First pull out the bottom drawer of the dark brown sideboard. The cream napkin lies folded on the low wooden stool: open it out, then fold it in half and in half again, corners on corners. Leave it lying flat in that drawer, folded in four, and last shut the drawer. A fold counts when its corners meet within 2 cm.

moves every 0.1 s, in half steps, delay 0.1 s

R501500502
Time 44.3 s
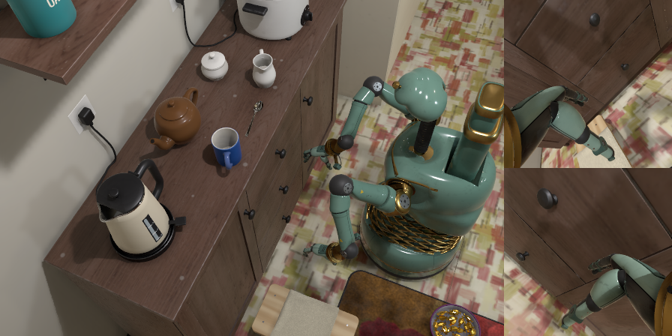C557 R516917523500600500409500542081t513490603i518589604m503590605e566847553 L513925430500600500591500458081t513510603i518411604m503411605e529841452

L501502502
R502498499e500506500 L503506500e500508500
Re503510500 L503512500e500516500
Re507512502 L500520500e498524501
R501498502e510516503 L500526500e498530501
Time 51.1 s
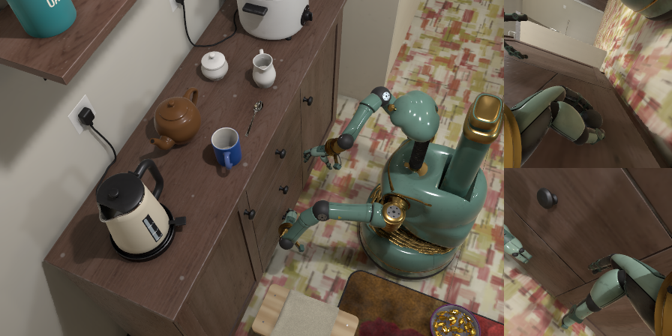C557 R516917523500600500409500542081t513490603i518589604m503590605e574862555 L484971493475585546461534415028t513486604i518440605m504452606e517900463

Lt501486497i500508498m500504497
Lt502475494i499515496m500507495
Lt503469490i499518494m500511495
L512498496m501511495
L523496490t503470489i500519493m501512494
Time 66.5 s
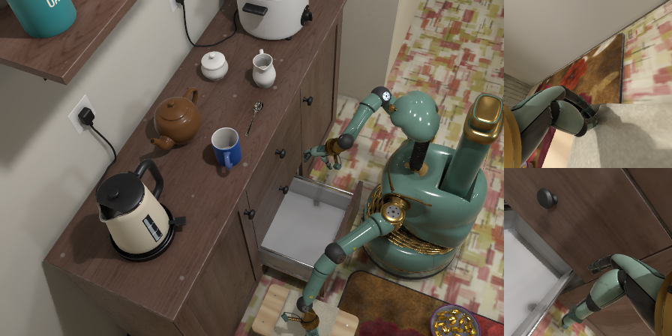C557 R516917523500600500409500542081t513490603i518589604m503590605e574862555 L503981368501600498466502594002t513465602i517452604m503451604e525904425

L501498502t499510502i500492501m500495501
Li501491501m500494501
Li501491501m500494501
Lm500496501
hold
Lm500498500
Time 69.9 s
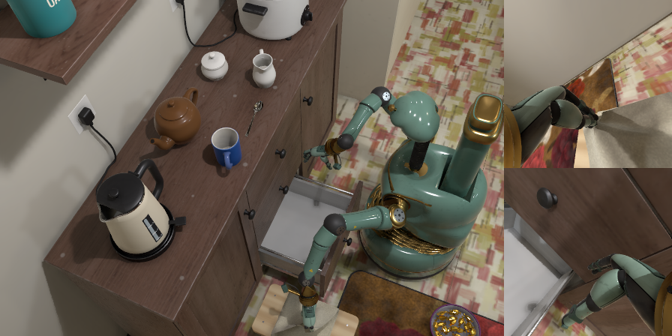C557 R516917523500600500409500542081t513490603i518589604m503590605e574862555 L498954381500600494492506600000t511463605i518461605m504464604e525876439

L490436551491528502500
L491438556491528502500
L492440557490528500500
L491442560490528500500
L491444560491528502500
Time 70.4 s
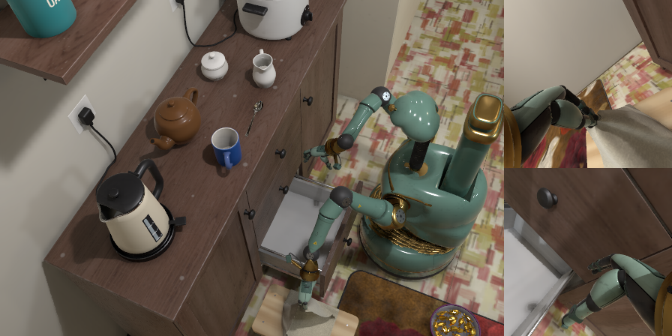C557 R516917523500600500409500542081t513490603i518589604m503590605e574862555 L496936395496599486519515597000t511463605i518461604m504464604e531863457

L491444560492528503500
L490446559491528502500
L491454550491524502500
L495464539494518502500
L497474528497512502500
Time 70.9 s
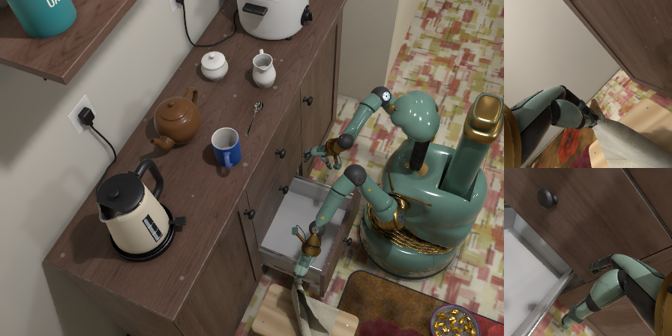C557 R516917523500600500409500542081t513490603i518589604m503590605e574862555 L493922410490597478542524587000t511463605i518461604m504464604e543855470

L499482518498508501500
L500490510
L500498503500502500500
L500500500
hold
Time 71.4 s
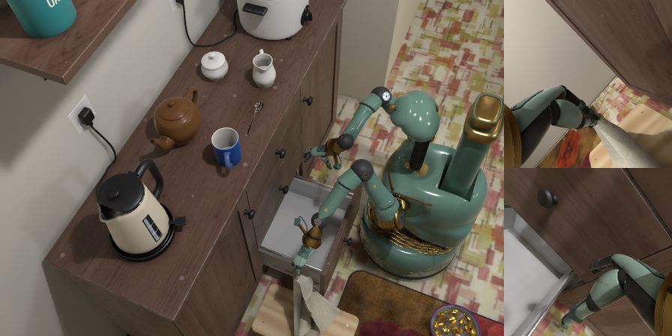C557 R516917523500600500409500542081t513490603i518589604m503590605e574862555 L492918415487597477548526584000t511463605i518461604m504464604e548853472

hold
hold
hold
hold
hold
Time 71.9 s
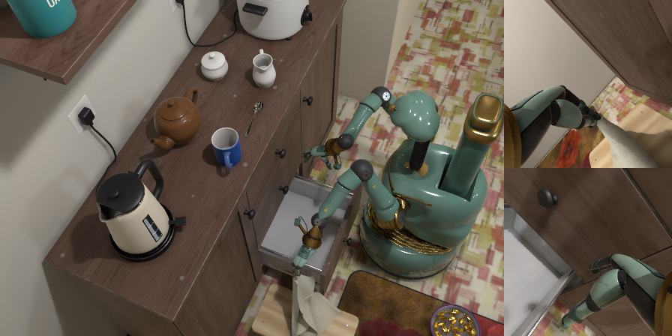C557 R516917523500600500409500542081t513490603i518589604m503590605e574862555 L492918415487597478548526584000t511463605i518461604m504464604e548853472

L503494500
R502502499e494494499 L503486500e499488496
Re492488499 L500480500e496482498
Re490484500 L500478500e493478501
R501502502e490482500 L501472502e496474501
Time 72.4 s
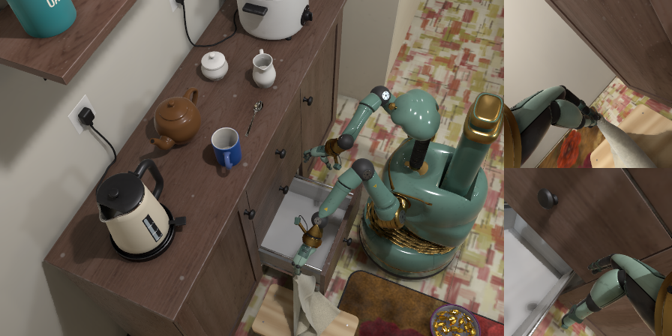C557 R516917523500600500409500542081t513490603i518589604m503590605e573861554 L492915415487597478548526584000t511463605i518461604m504464604e548851472

Re489480499 L503468500e496470501
Re489478499 L503464500e496466501
Re486476498 L500460500e496464501
Re485476497 L500458500e497462500
Re485476497 L501458502e499460498
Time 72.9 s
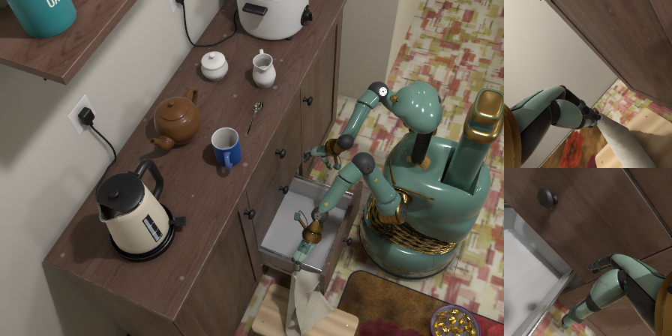C557 R516917523500600500409500542081t513490603i518589604m503590605e571854554 L492906415487597478548526584000t511463605i518461604m504464604e548842472

Re485478497 L503458500e497460500
Re485478497 L503456500e497460500
Re483478495 L501458502e496462501
Re485480494 L501460502e494462502
R501498502e486482496 L502464499e493466501
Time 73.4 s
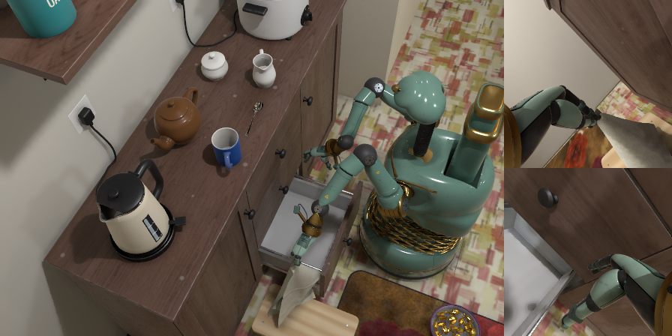C557 R516918523500600500409500542081t513490603i518589604m503590605e567848553 L492895415487597478548526584000t511463605i518461604m504464604e548830472

Re488486497 L502468499e494470499
Re490490497 L501472502e497476500
Re492492496 L501476502e497480500
L501482502e497486500
L503488500e496490498
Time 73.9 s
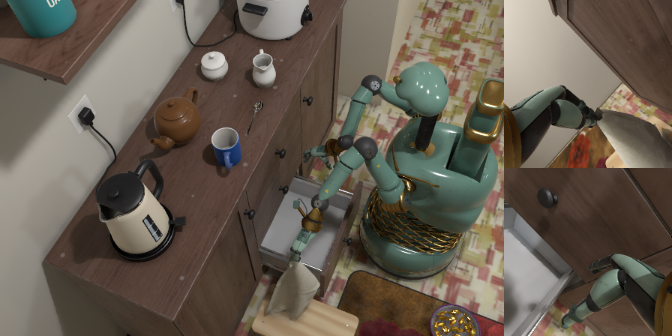C557 R516917523500600500409500542081t513490603i518589604m503590605e564843552 L492886415487597478548526584000t511463605i518461604m504464604e548822472

hold
hold
hold
hold
hold
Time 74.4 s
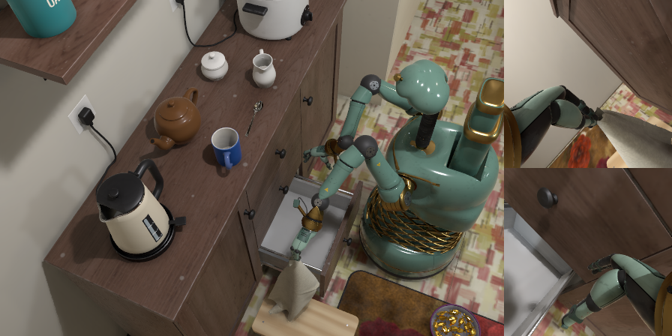C557 R516917523500600500409500542081t513490603i518589604m503590605e564843552 L492885415487597478548526584000t511463605i518461604m504464604e548821472

hold
hold
hold
hold
hold
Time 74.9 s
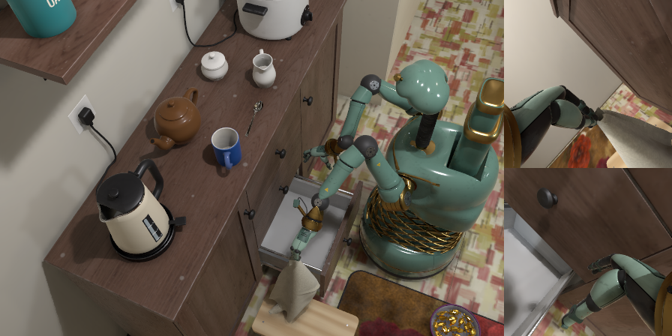C557 R516917523500600500409500542081t513490603i518589604m503590605e564843552 L492885415487597478548526584000t511463605i518461604m504464604e548821472

hold
hold
hold
hold
hold
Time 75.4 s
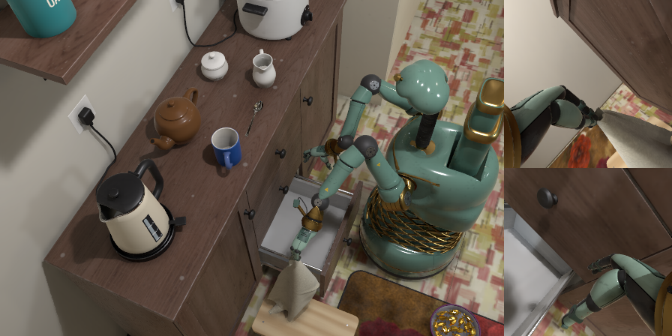C557 R516917523500600500409500542081t513490603i518589604m503590605e564843552 L492885415487597478548526584000t511463605i518461604m504464604e548821472

hold
hold
hold
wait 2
L500494500
Re496498498 L500488500e497492500
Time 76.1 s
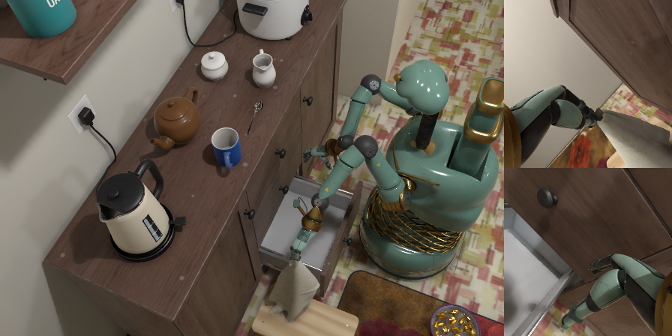C557 R516917523500600500409500542081t513490603i518589604m503590605e564843552 L492885415487597478548526584000t511463605i518461604m504464604e548821472

Re492496496 L503482500e494484502
Re489494496 L503476500e494478502
R503502500e489492496 L503472500e496474501
Re488492494 L503468500e496470501
Re488490494 L501464502e496466501
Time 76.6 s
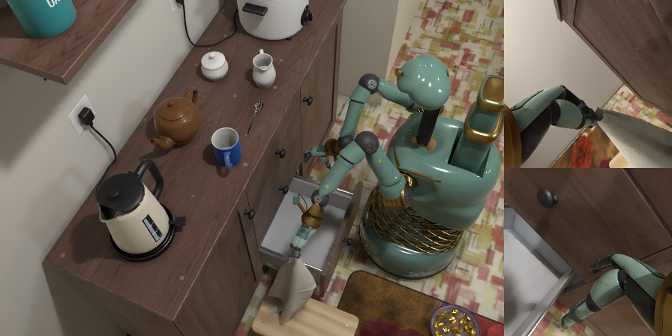C557 R516917523500600500409500542081t513490603i518589604m503590605e562841551 L492879415487597478548526584000t511463605i518461604m504464604e548816472

Re488490494 L501462502e494464499
Re487490493 L501460502e494462499
Re488490491 L503458500e494460499
Re489492493 L503456500e496460501
R500500500e489492493 L503456500e497460500
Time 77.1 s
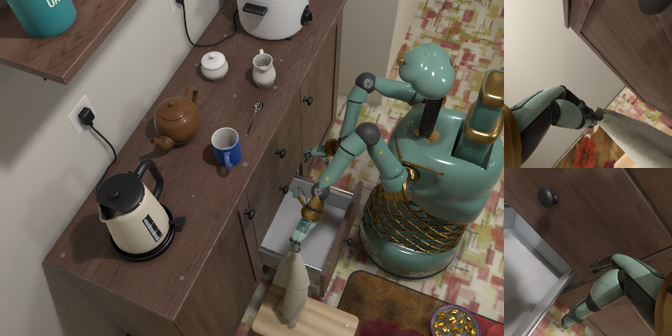C557 R516917523500600500409500542081t513490603i518589604m503590605e559837550 L492868415487597478548526584000t511463605i518461604m504464604e548805472

Re492492493 L501458502e496462498
Re493494495 L500460500e494464499
Re493494495 L502464499e494466499
R503498500e496494495 L503468500e494470499
Re496496495 L503472500e497474500
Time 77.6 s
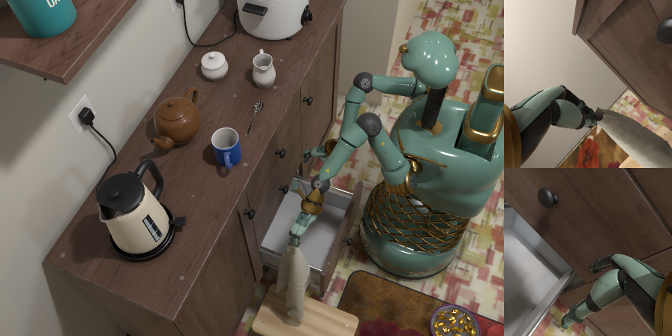C557 R516918523500600500409500542081t513490603i518589604m503590605e557835548 L492858415487597478548526584000t511463605i518461604m504464604e548794472

Re498496497 L501476502e497480500
Re498498497 L501480502e497484500
R501498502 L503486500e497490500
Le496496498
hold
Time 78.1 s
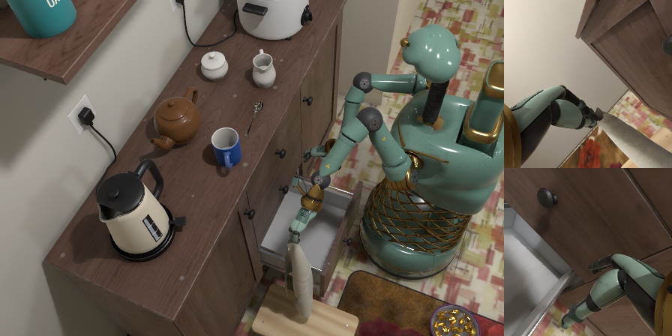C557 R516917523500600500409500542081t513490603i518589604m503590605e556834547 L492853415487597478548526584000t511463605i518461604m504464604e548788472

hold
hold
L501498502
hold
hold
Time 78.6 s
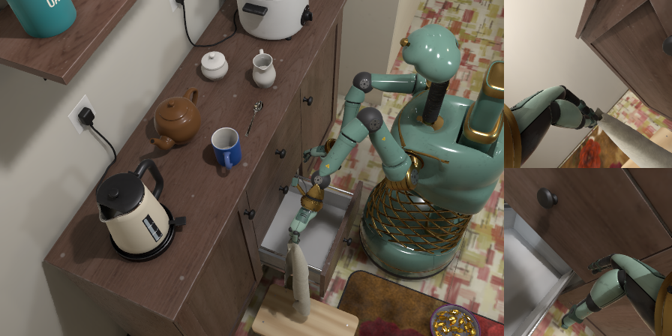C557 R516917523500600500409500542081t513490603i518589604m503590605e556834547 L492853415487597478548526584000t511463605i518461604m504464604e548788472

hold
hold
hold
hold
hold
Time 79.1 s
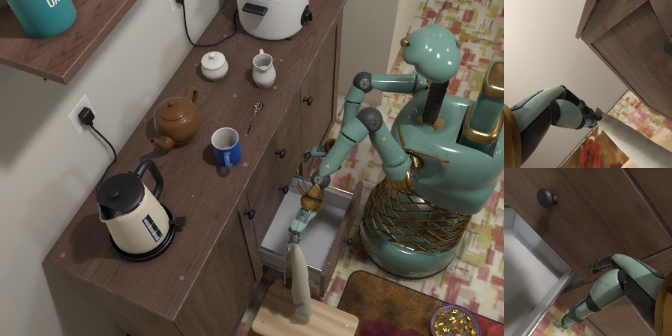C557 R516917523500600500409500542081t513490603i518589604m503590605e556834547 L492853415487597478548526584000t511463605i518461604m504464604e548788472

hold
hold
hold
hold
hold
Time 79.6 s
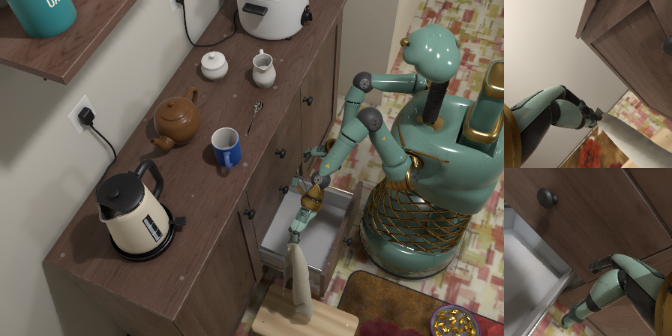C557 R516917523500600500409500542081t513490603i518589604m503590605e556834547 L492853415487597478548526584000t511463605i518461604m504464604e548788472

hold
hold
hold
hold
hold
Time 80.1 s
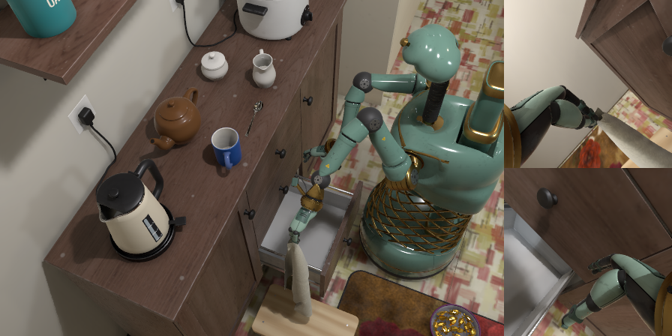C557 R516917523500600500409500542081t513490603i518589604m503590605e556834547 L492853415487597478548526584000t511463605i518461604m504464604e548788472

hold
hold
hold
hold
hold
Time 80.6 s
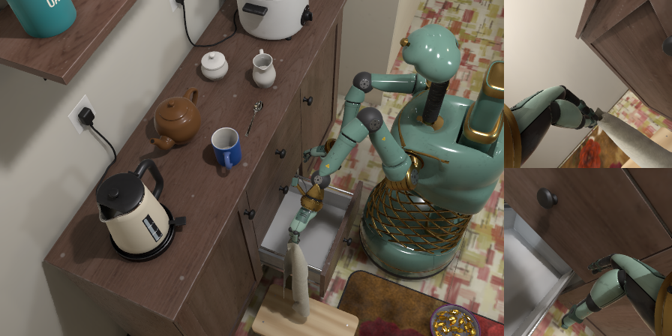C557 R516917523500600500409500542081t513490603i518589604m503590605e556834547 L492853415487597478548526584000t511463605i518461604m504464604e548788472

hold
hold
hold
hold
hold
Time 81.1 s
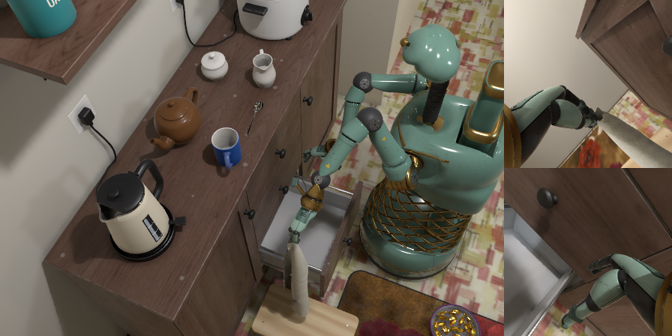C557 R516917523500600500409500542081t513490603i518589604m503590605e556834547 L492853415487597478548526584000t511463605i518461604m504464604e548788472

hold
hold
hold
hold
hold
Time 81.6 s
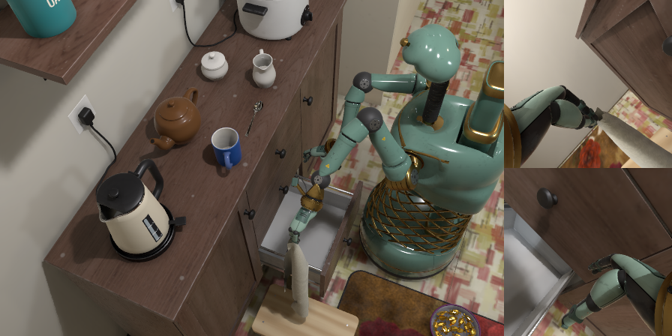C557 R516917523500600500409500542081t513490603i518589604m503590605e556834547 L492853415487597478548526584000t511463605i518461604m504464604e548788472

hold
hold
hold
hold
R504498499495500504500t500505501i500495501m500495500 L502486503500512500500
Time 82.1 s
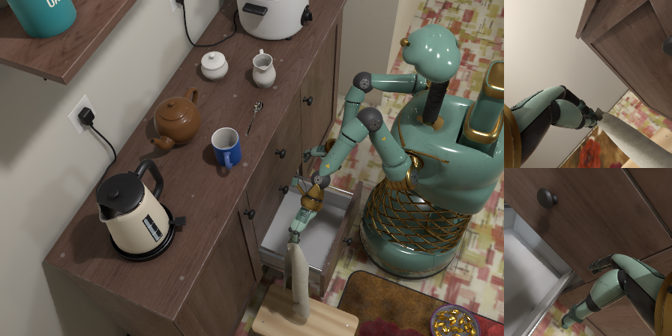C557 R516917523500600500409500542081t513490603i518589604m503590605e556834547 L492853415487597478548526584000t511463605i518461604m504464604e548788472

R505496496489500506500 L501470504502528499500
R508494494485500507500t500505501i500494501m500495500 L501456504500538497500
R509494495481500508500t500505500i500496500m500495500 L501452504500544497500
R508496497485500507500t500506501i500497501m500498500 L502460506502538499500e543480451
R506498498491500505500t500501500i500500499 L501474504502526499500e517494489
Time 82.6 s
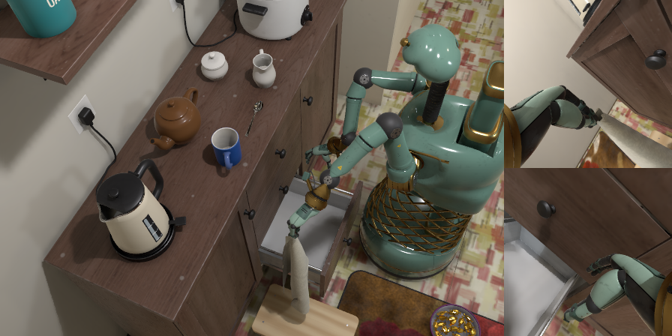C557 R517916521495599488409500542072t513497605i518581606m503583605e557833551 L492844416483597483571524566000t511463605i517462604m504463604e559781461

R503500500492500503500t500505501i500497500m500498500 L500480503500518497500e502500506
R502500499492500503500t500499500i500501500m500499500 L501482502499518498500e501502507
R503498498494500502500t500504500i500498500m500498500 L501482502500518500500e497502510
R504496499494500502500t500498499i500501500 L501482502500518500500t502502500i500496501m500496500e495502507
R504496499492500503500 L501480504500518500500e497500502
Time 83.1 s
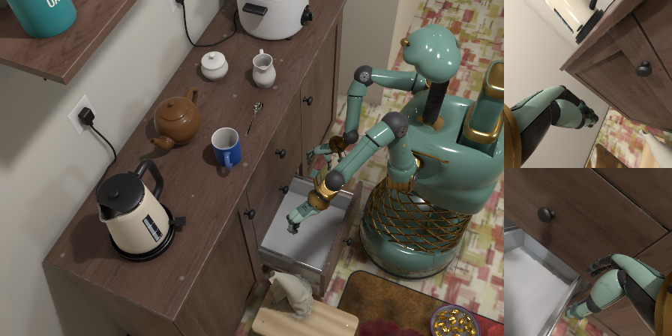C557 R518916520492598482409500542067t513501605i518580606m503581605e558834554 L491838417481597487582523553000t511461604i517462604m504462605e562781461

R506496498488500507500 L500470510502530499500t502498499i499500500m500498500e499500498
R508496494482500509500 L500456516502546499500t504479490i498515493m500505497e499500493
R508496494479500509500 L501456517500556500500t504474486i498519491m500507496e495500484
R508496494477500510500 L501466517500558500500t504481491i498515493m500505497e490500477
R509494495477500510500 L502474519500556500500t503489496i499508497m501503499e485500471
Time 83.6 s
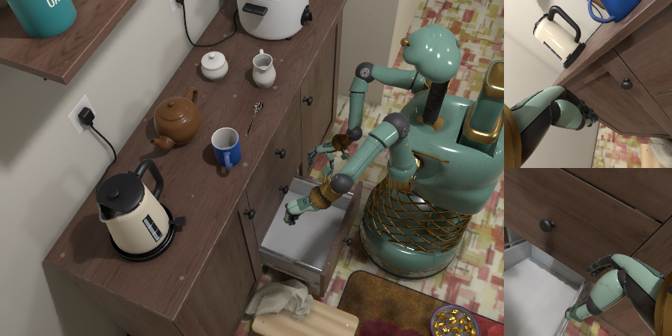C557 R519914519485593468409500542070t513498604i518581606m503580605e560836560 L491829420479598496596521519000t511459603i518461604m502461604e563780460

R511494494477500510500 L503480520500556500500t503494498i499504498m502501500e485502468
R509496493479500512500 L503482523500556500500t502504501i499497501m501498501e480506468
R508496494479500512500 L504482525500556500500e472508474
R508496494479500509500 L505484526500556500500t503489495i499508496m500503498e463512479
R508496494479500509500 L504488528500556500500t504482492i498514494m501506497e457516481
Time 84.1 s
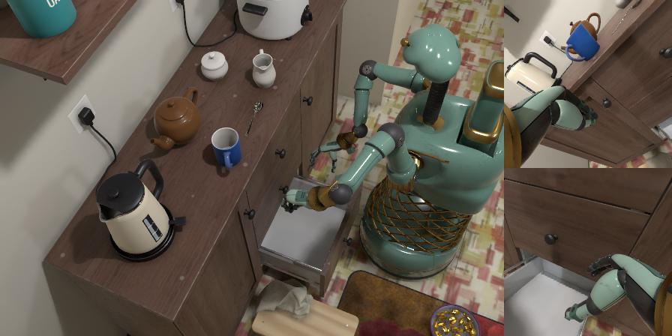C557 R521913516476583449409500542070t513498604i518581606m503580605e565843569 L491823426480598507592521467000t511461603i518457606m503459605e558781452

R508496494477500510500 L505490532500556500500t504478489i498516492m501507496e455518485
R509496493477500510500 L507490535500556500500t504481490e454520488
R509496493477500510500 L509494541499556498500t501500500i499501500m500501500e463518489
R508496494477500510500 L512498547499556498500t504484492i499511495m500506497e473514488
R508496494477500510500 L512502551499556498500t504485493i499510495m500505497e483510488
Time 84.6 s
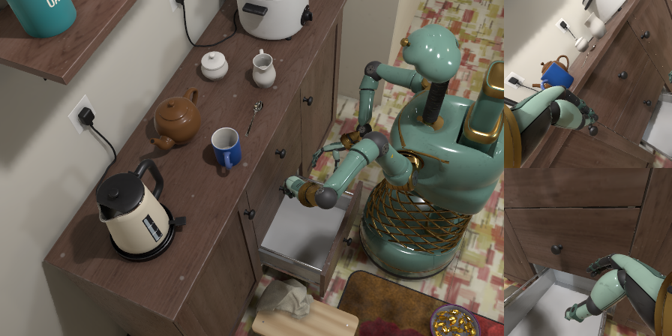C557 R522911513469568434409500542070t513498604i518581606m503580605e570851575 L493821436487598514563520425000t511459603i518460605m504459605e548785449

R509496493477500510500 L512504551497556500500t503492497i499506497m500503498
R509498493477500510500 L514504550497556500500
R508496494479500512500 L514506553497556500500t504490496i501507497m500504498
R509496493477500510500 L514506553497556500500t505484492i500512495m501507497
R508496491477500510500 L512506551499556498500t504484492e478516497
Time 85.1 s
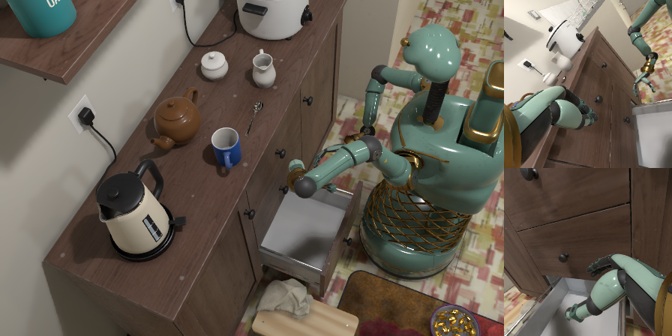C557 R524910511464550422409500542070t513498604i518581606m503580605e578859578 L496822450496599516515517403000t511458603i518461604m503459605e544788448

R507496492477500510500 L513506546499550498500t503492496i499506497m501504498e481514489
R507498492477500510500 L513504539497542500500t503494497i500505498m500503498e485514491
R508496494482500509500 L510502533497534500500t503491497i500506498m500504498e483514495
R506496495485500507500 L508502527500528500500t504485493i499510495m500506497e483512498
R505498496489500506500 L506502521500520500500i499509495e486510498
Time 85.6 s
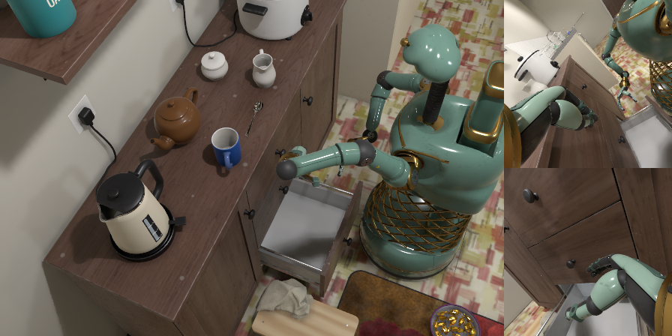C557 R526908509460531414409500542070t513498604i518581606m503580605e583867577 L499824461503599514475514404000t511459603i517461604m504459605e540791447

R503500498492500503500 L506502513500514500500t503491496i499506497m500504498e489508499
L505500506t504486493i498509496m501506497
R502498499498500501500 L502500503500502500500t504484492i498510495m501507496
Lt504486493i498510495m501506497
L504500502t502502501i499499500m501501500
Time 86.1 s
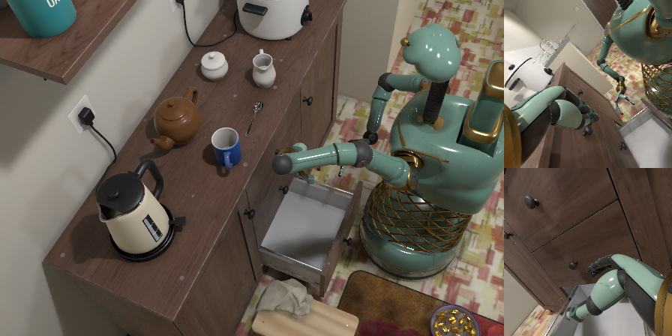C557 R526908508460526412409500542070t513498604i518581606m503580605e585869577 L499824463505599513466514407000t511457602i518462604m503459605e538792447

R501500502 Lt504488494i499508496m501505497
Lt504486493i498510495m501506496
Lt504484492i499511495m501507496
Lt505482491i499513494m502508496
Li498512494m501508496
Lt503492497i499506497m500505498
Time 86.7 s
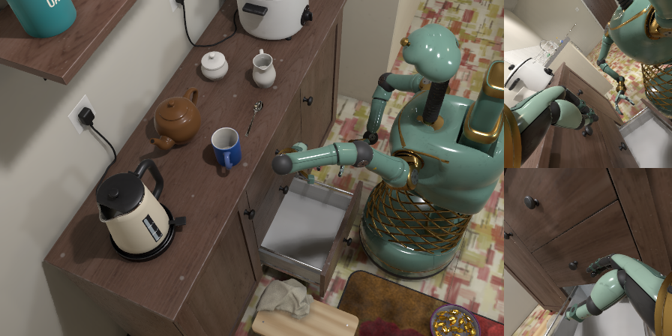C557 R526908508459526412409500542070t513498604i518581606m503580605e585869577 L499824463505599513466514407000t511457602i518462604m504458605e538792447

Lt502496499i499503499m500503499
Lt503496499m501503499
Lt503492497i499506498m501505498
Lt503497499i500503499m500503499
Lt503499500i500501500m501502499
Lt503500500
Lt502503501i500499500m501501499
Lt502501500i500501500
Lt502500500m500502499
Lt502499500i499501499
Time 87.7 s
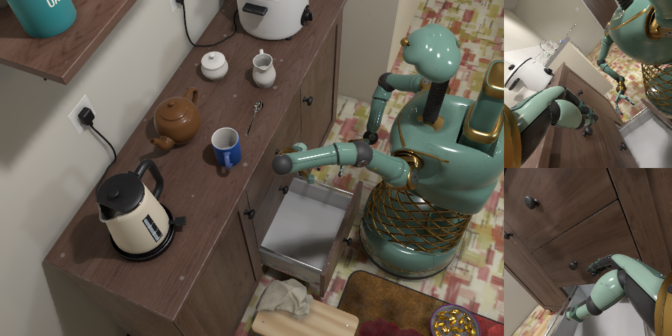C557 R526908508459526412409500542070t513498604i518581606m503580605e585869577 L499824463505599513466514407000t511459603i518461605m504458605e538792447

Lt502497499i499503499m500503499
Lt503487494i498509496m501506497
hold
Lt503492496i500506497m500505497
Lt505489495i501509496m500507496
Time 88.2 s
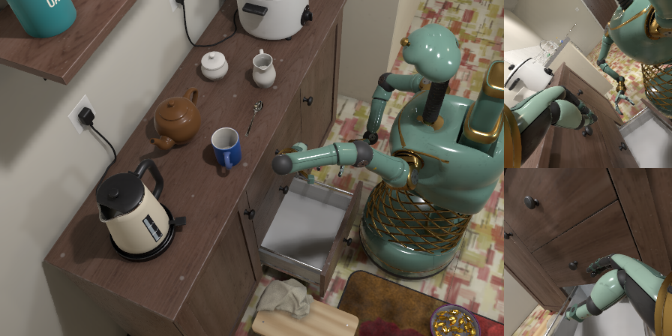C557 R526908508459526412409500542070t513498604i518581606m503580605e585869577 L499824463505599513466514407000t509458603i515461604m504457606e538792447

Lt505487494i501509496
Lt506483491i500512494m501509495
Lt506484493i501511495m502508496
Lt506485493i500510495
Lt505488494i499508496m502507497
